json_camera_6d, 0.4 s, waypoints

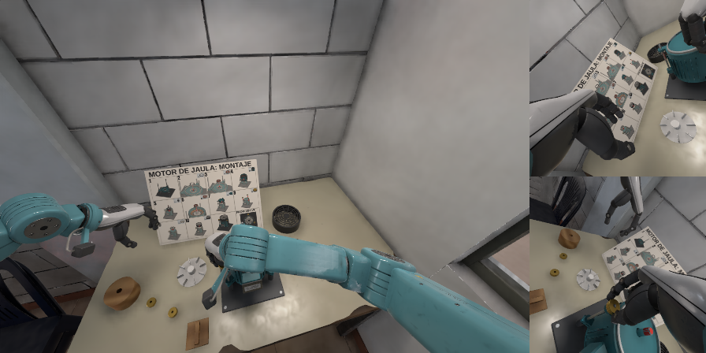R -112 231 472, 0 78 63, -69 -46 57, 3, tips 2 33 125, 28 58 126, 7 44 70. L -346 164 503, 0 77 64, -39 59 -71, 48, tips 15 -16 125, 24 -78 125, 6 -79 126. Base. Camera 1432, 0 -78 -63
{"right": {"position": [-0.112, 0.231, 0.472], "rotation": [-0.726, 0.435, -0.532, -0.687, -0.456, 0.566], "gripper": 0.003, "thumb": [0.002, 0.033, 0.125], "index": [0.028, 0.058, 0.126], "middle": [0.007, 0.044, 0.070]}, "left": {"position": [-0.346, 0.164, 0.503], "rotation": [0.922, 0.247, -0.300, -0.388, 0.586, -0.712], "gripper": 0.048, "thumb": [0.015, -0.016, 0.125], "index": [0.024, -0.078, 0.125], "middle": [0.006, -0.079, 0.126]}, "base": [0.000, 0.000, 0.000]}

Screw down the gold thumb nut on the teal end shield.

{"right": {"position": [-0.112, 0.232, 0.472], "rotation": [-0.727, 0.435, -0.532, -0.687, -0.455, 0.566], "gripper": 0.016, "thumb": [0.010, 0.025, 0.125], "index": [0.020, 0.068, 0.126], "middle": [0.007, 0.044, 0.069]}, "left": {"position": [-0.346, 0.164, 0.503], "rotation": [0.922, 0.246, -0.300, -0.388, 0.586, -0.712], "gripper": 0.048, "thumb": [0.015, -0.015, 0.125], "index": [0.024, -0.078, 0.126], "middle": [0.006, -0.079, 0.126]}, "base": [0.000, 0.000, 0.000]}
